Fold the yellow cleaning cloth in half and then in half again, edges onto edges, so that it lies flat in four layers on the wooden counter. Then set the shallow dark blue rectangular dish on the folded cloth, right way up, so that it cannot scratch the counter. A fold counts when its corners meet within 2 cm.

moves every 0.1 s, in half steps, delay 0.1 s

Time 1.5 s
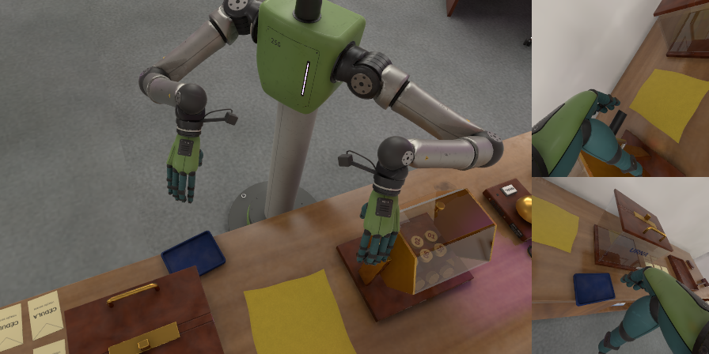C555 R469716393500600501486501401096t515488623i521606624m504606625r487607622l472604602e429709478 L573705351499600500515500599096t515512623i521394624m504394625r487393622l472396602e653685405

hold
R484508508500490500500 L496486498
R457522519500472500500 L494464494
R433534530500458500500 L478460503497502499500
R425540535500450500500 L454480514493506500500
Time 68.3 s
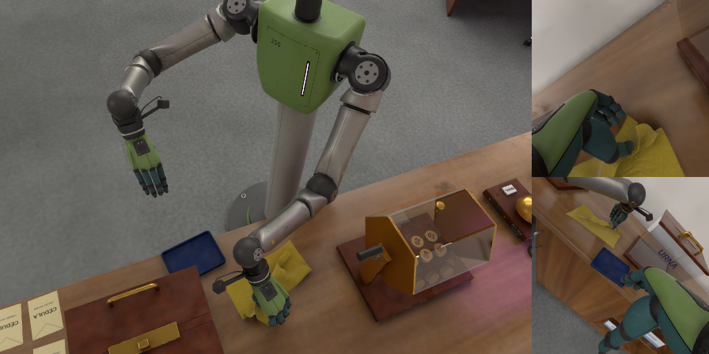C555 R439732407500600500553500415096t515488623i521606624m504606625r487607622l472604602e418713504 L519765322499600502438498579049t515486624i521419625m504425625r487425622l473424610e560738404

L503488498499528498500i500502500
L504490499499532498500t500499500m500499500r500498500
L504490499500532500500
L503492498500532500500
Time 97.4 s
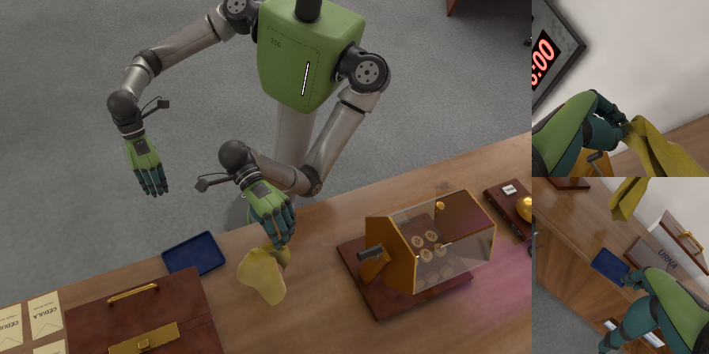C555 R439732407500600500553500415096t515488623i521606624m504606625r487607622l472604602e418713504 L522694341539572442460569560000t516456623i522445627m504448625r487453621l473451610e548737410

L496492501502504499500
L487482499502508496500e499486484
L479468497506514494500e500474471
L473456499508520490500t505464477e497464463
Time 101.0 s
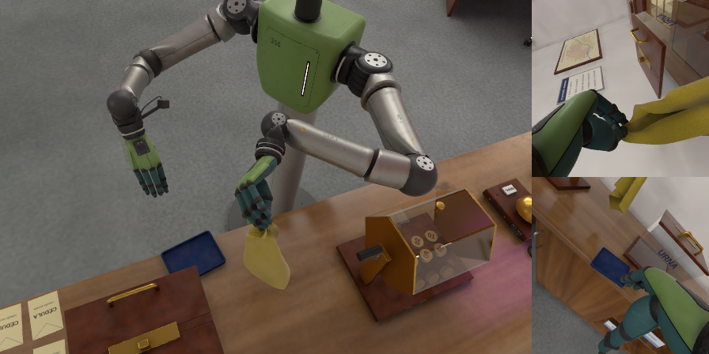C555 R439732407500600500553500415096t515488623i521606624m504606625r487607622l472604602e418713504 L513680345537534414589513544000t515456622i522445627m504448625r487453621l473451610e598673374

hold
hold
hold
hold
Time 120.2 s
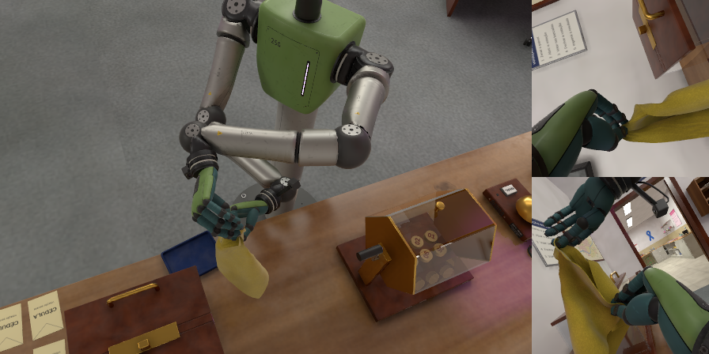C555 R499719350482514403409460511000t516540625i522551626m505548625r488548622l472549609e473725456 L497680340578534447552513584000t515455622i522445627m504447626r487453621l473451610e557658380

hold
hold
hold
hold
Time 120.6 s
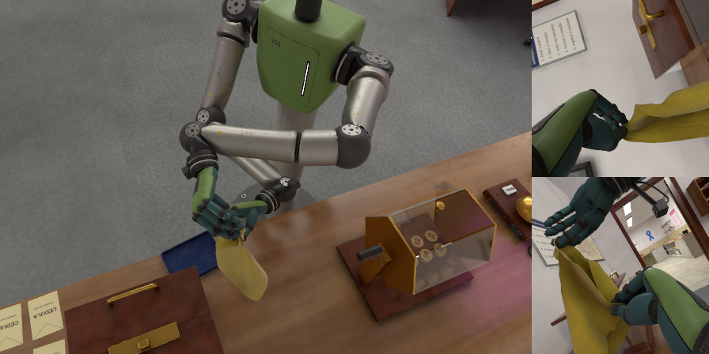C555 R499719350482514403409460511000t516540625i522551626m505548625r488548622l472549609e473725456 L497680340578534447552513584000t515455622i522445627m504447626r487453621l473451610e557658380

hold
hold
hold
R498478501501496502500e483488497 L503478501499512498500
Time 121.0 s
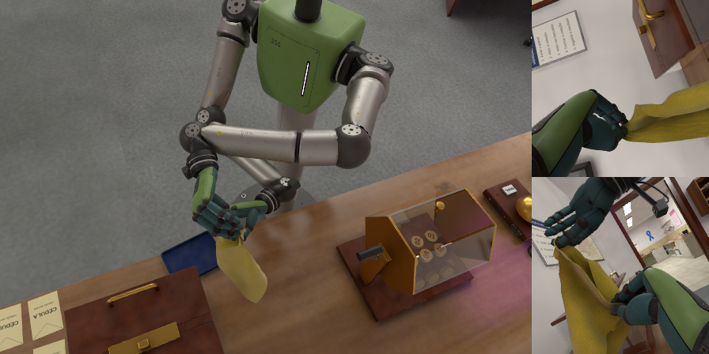C555 R499719350482514403409460511000t516540625i522551626m505548625r488548622l472549609e473725456 L497680340578534447552513584000t515455622i522445627m504447626r487453621l473451610e557658380

R497454502502492506500e469478497 L504456499498526497500
R495442503504490509500e463476498 L509446499495530496500
R492440503504490509500e463476498 L509444499497532495500
R492438503504490509500e459466496 L508442497497532495500
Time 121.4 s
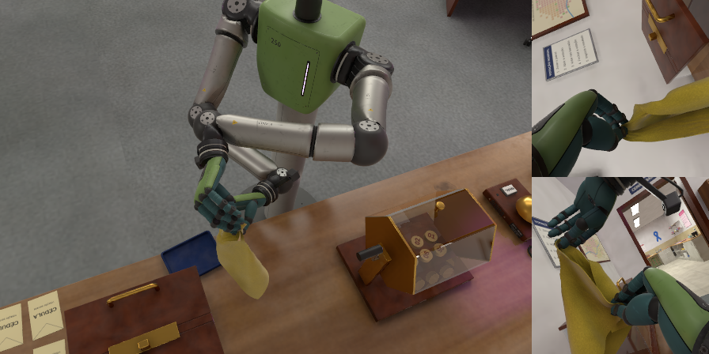C555 R498707351488515402411454504000t516540625i522551626m505548625r488548622l472549609e465720455 L498669339565530430569513571000t515455622i522445627m504447625r487453621l473451610e567651378

R494436502504488509500e453448490 L508442497495532496500
R492438503503486512500e451446494 L509440496495532496500
R492440503500486514500e453456502 L509442496495532496500
R489438502501484516500e458466509 L511440495494534499500
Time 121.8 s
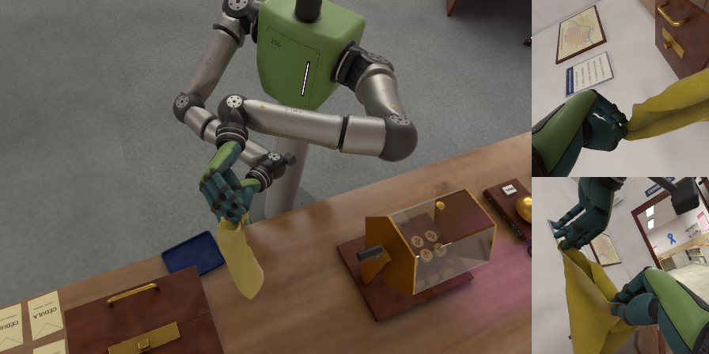C555 R497693351496516401416446494000t516540625i522552626m505548625r488548622l472549609e455709454 L499656338547525415585513551000t515455622i522445627m504447625r487453621l473451610e581646378

R489440502503484515500e460476512 L511440495494532499500
R489446502503486515500e464474511 L510444493493528497500
R492456503502488513500e469472508 L508454494496524498500
R496476501 L506472494497514499500
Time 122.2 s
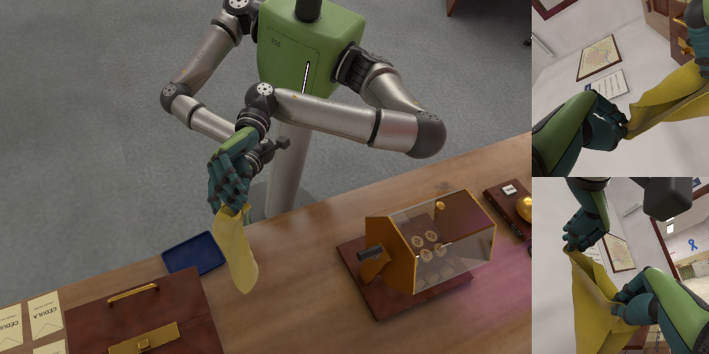C555 R495681351505518402423438485000t516540625i522552626m505548625r488548622l472549609e448703456 L500645337528522406594514531000t516455622i522445627m504447626r487453621l473451610e593645379

Rt506545472 L504488495
hold
R498506501
hold
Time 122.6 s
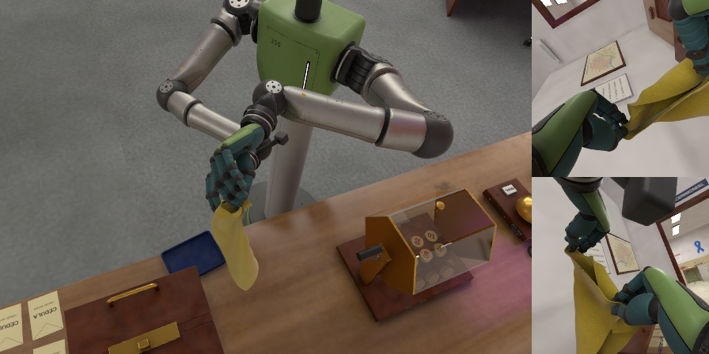C555 R495680351506518402424437484000t516541625i522552626m505548625r488548622l472549609e447702456 L500644337526521406595514529000t516455622i522445627m504447626r487453621l473451610e595645379

hold
hold
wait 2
L500500500500500500500
hold
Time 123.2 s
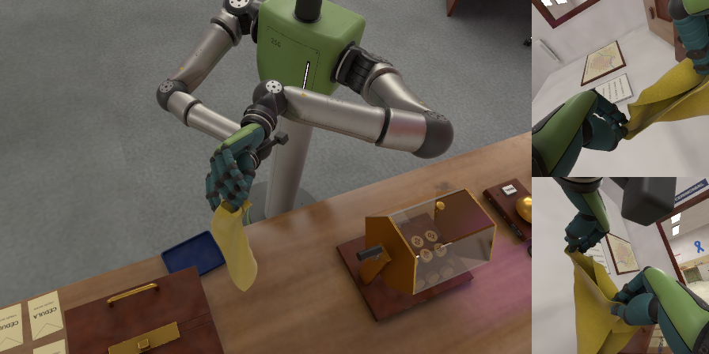C555 R495680351506518402424437484000t516541625i522553626m505548625r488548622l472549609e447702456 L500644337525521406595514529000t516455622i522445627m504447626r487453621l473451610e595645379

hold
hold
Lt506465478
Lt504475486i497519491m500505496r500494502l498494501
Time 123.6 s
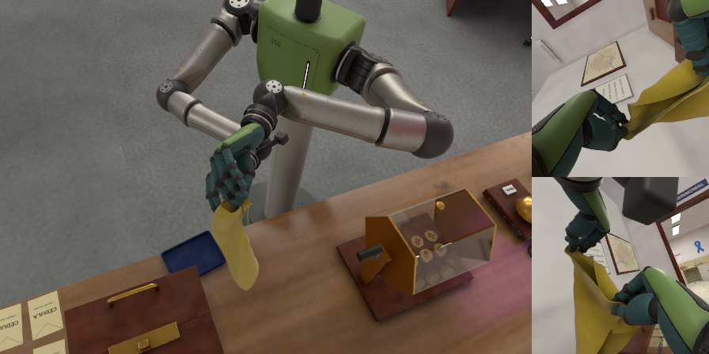C555 R495680352506518402424437484000t516541625i522552626m505548625r488548622l472549609e447702456 L500644337525521406595514528000t516455622i522445627m504447626r487453621l473451610e595645379

Lt501502499i499496499m500488500r499479502l497480502
Lt499527502i498479499m500474500r499472501l499473501
Lt497535502i497476499r500476499l501474499
Lt498530502i497478499m500483500r502488499l502485498
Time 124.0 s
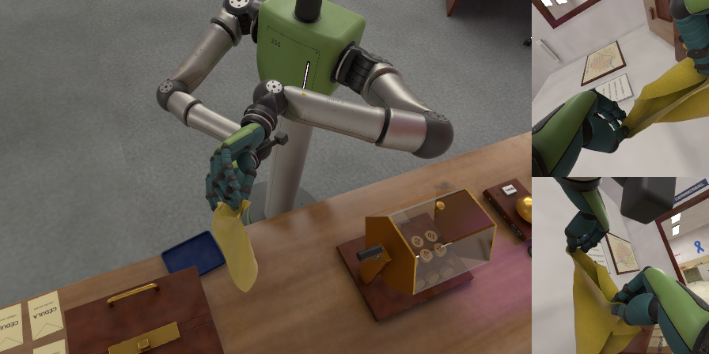C555 R495681352506518402424437484000t516541625i522552626m505548625r488548622l472549609e447702457 L500644337525521406595514529023t516469624i523433626m504429626r486430623l470428612e595645379

Lt499513500i498490500r501491499l502492498
Lt500502500i499497500
hold
hold
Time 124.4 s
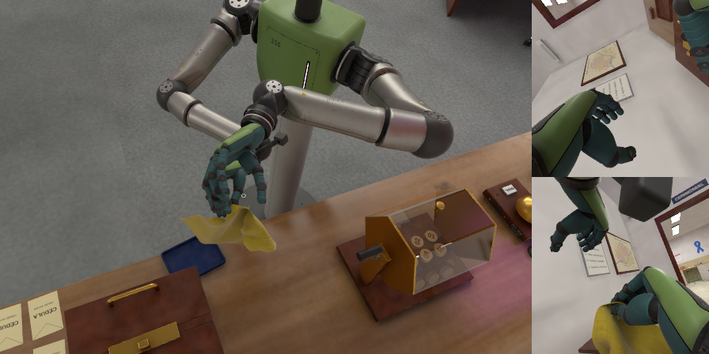C555 R495681352506518402424437484000t516541625i522552626m505548625r488548622l472549609e447702457 L500644337526521406595514529056t515489624i521418625m504418625r487418622l473416609e595645379

hold
hold
hold
hold
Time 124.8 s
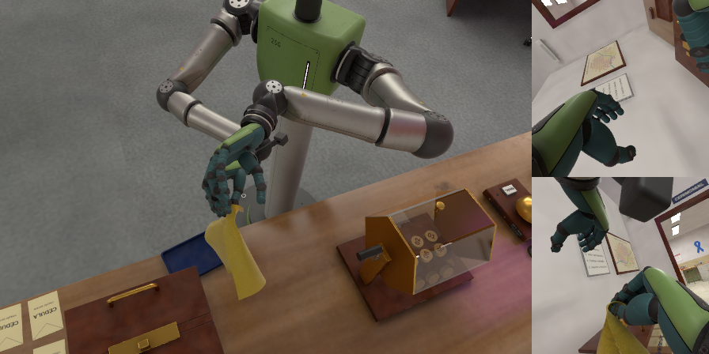C555 R495681352506518402424437484000t516541625i522552626m505548625r488548622l472549609e447702457 L500644337526521406595514529055t515488624i521418625m504418625r487417622l473416609e595645379

hold
L503494501499504498500
L506488501497508499500
L507484503496510501500
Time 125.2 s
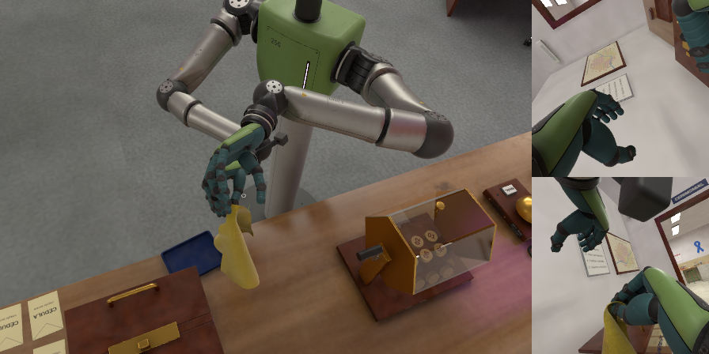C555 R495681352506518402424437484000t516541625i522552626m505548625r488548622l472549609e447702457 L500643337524520405595513527055t515488624i521418625m504418625r487417622l473416609e597645379

L507486503497510499500
L505486504496510498500
L506486506496512498500
L506486506497512499500
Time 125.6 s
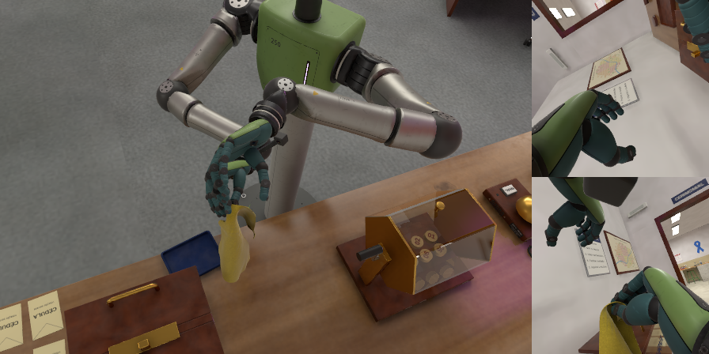C555 R495681352506518402424437484000t516541625i522552626m505548625r488548622l472549609e447702457 L502640338516517403597514519055t515488624i521418625m504418625r487417622l473416609e601645380

L507486503496510501500
L505486504496510501500
L505488504497510499500
L504492502497508499500
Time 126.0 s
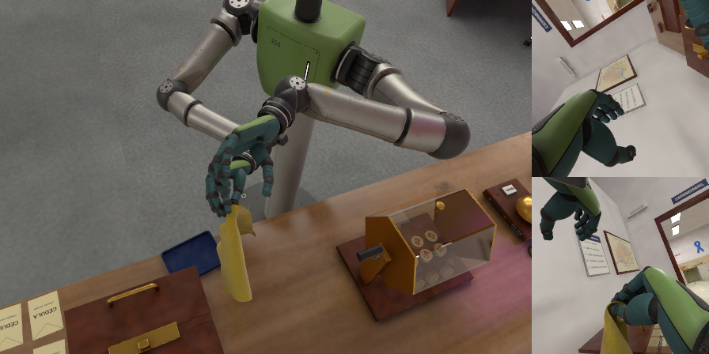C555 R495681352506518402424437484000t516541625i522552626m505548625r488548622l472549609e447702457 L502636339508514401598514510055t515488624i521418625m504418625r487417622l473416609e606646380

hold
L500500500
hold
hold
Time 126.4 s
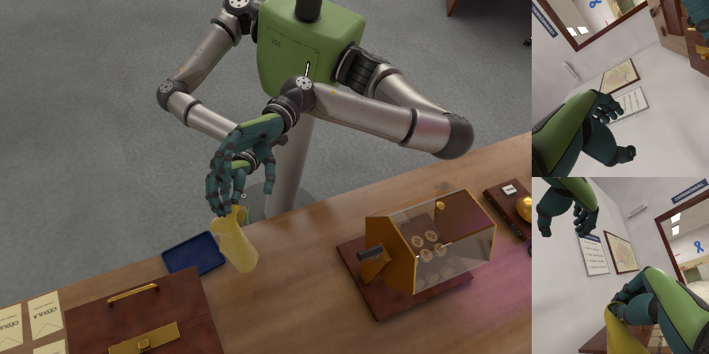C555 R495681352506518402424437484000t516541625i522552626m505548625r488548622l472549609e447702457 L503636339506513401599514508055t515488624i521418625m504418625r487417622l473416609e607647381

hold
hold
hold
hold
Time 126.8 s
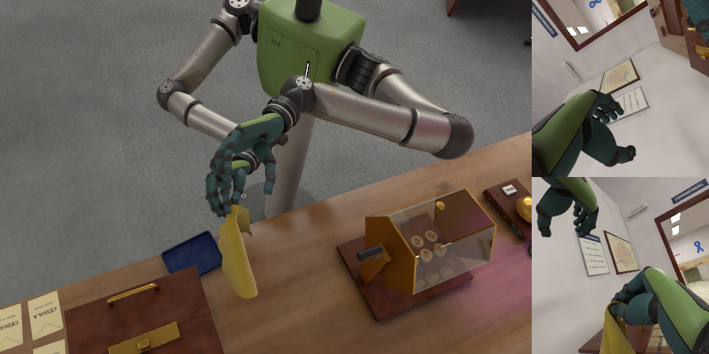C555 R495681352506518402424437484000t516541625i522552626m505548625r488548622l472549609e447702457 L503636339506513401599514508055t515488624i521418625m504418625r487417622l473416609e607647381

hold
hold
hold
hold
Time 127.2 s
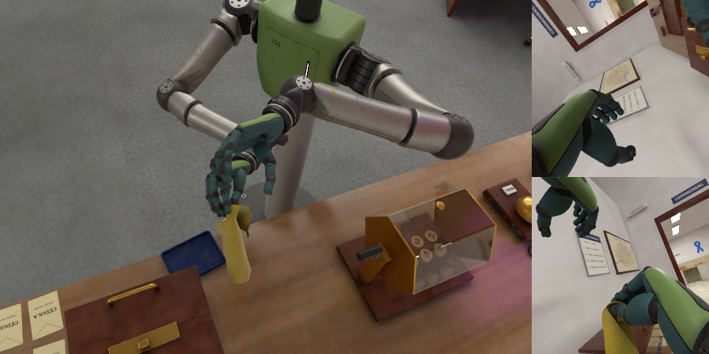C555 R495681352506518402424437484000t516541625i522552626m505548625r488548622l472549609e447702457 L503636339506513401599514508055t515488624i521418625m504418625r487417622l473416609e607647381

hold
hold
hold
hold
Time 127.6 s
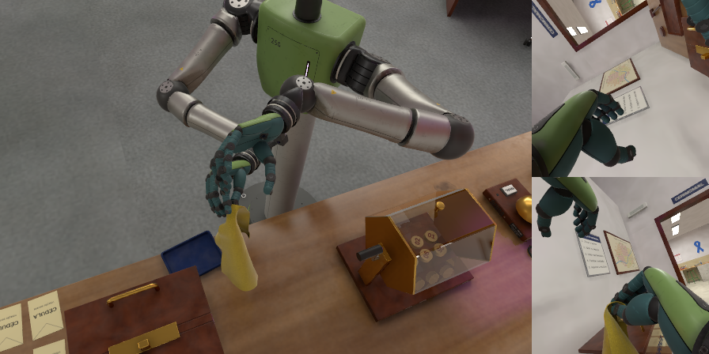C555 R495681352506518402424437484000t516541625i522552626m505548625r488548622l472549609e447702457 L503636339506513401599514508055t515488624i521418625m504418625r487417622l473416609e607647381

hold
hold
hold
hold
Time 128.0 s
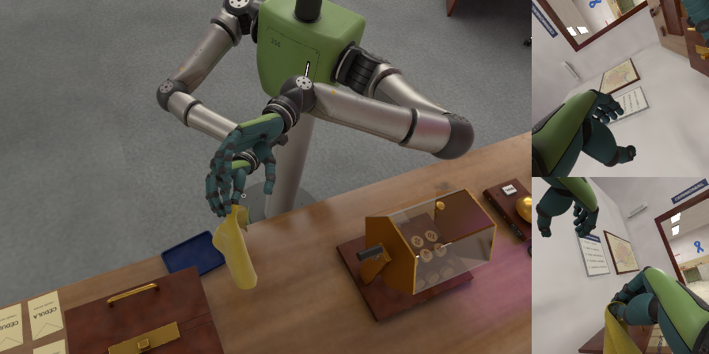C555 R495681352506518402424437484000t516541625i522552626m505548625r488548622l472549609e447702457 L503636339506513401599514508055t515488624i521418625m504418625r487417622l473416609e607647381

hold
hold
hold
hold
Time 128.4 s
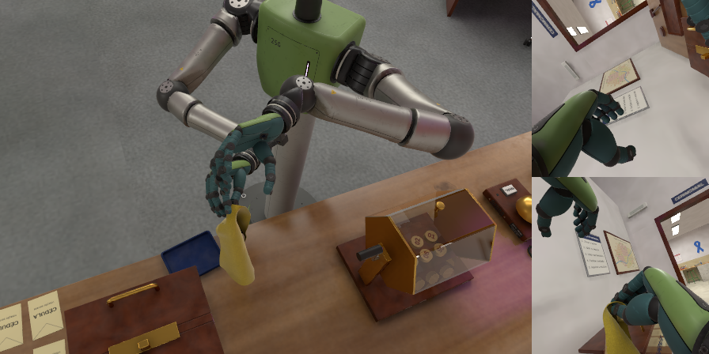C555 R495681352506518402424437484000t516541625i522552626m505548625r488548622l472549609e447702457 L503636339506513401599514508055t515488624i521418625m504418625r487417622l473416609e607647381

hold
hold
hold
hold
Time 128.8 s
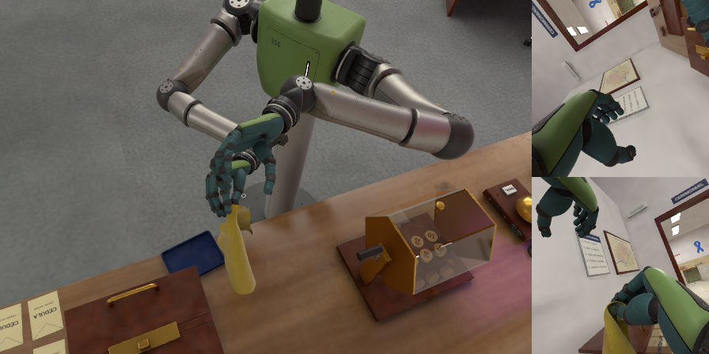C555 R495681352506518402424437484000t516541625i522552626m505548625r488548622l472549609e447702457 L503636339506513401599514508055t515488624i521418625m504418625r487417622l473416609e607647381

hold
hold
hold
hold
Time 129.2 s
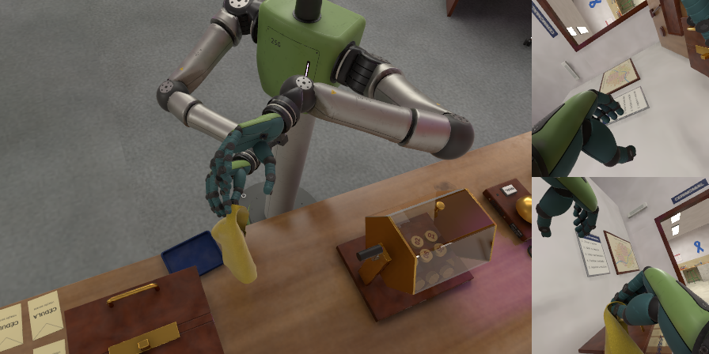C555 R495681352506518402424437484000t516541625i522552626m505548625r488548622l472549609e447702457 L503636339506513401599514508055t515488624i521418625m504418625r487417622l473416609e607647381

hold
hold
hold
hold
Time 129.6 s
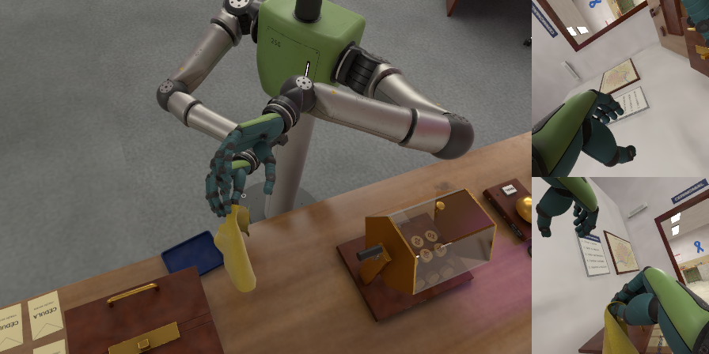C555 R495681352506518402424437484000t516541625i522552626m505548625r488548622l472549609e447702457 L503636339506513401599514508055t515488624i521418625m504418625r487417622l473416609e607647381

hold
hold
hold
hold
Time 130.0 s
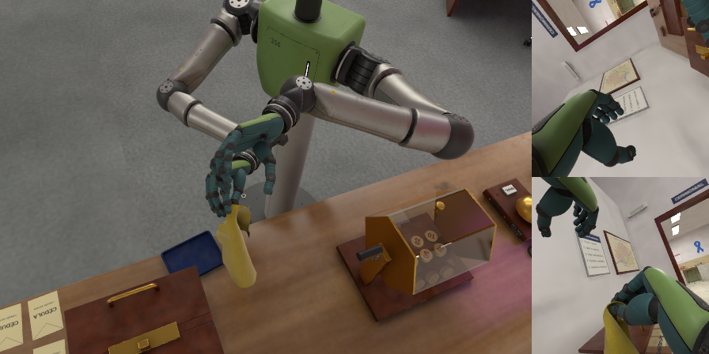C555 R495681352506518402424437484000t516541625i522552626m505548625r488548622l472549609e447702457 L503636339506513401599514508055t515488624i521418625m504418625r487417622l473416609e607647381

hold
hold
hold
hold
